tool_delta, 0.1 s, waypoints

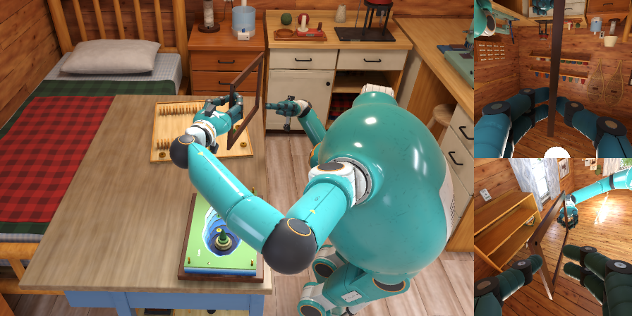R 129 704 1159, -54 -45 -71, 83 -14 -54, 23, tips 0 -21 146, 12 19 146, -12 20 146. L -13 512 880, 39 0 92, -92 0 39, 2, tips 0 10 145, 12 -9 146, -12 -10 147. Base. Camera 1765, 0 62 78, 100 0 0

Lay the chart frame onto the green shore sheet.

R500500499501501502499t500500500i500500500m500500500 L500501500500499500498t500477486i500519491m500520490 B500499500
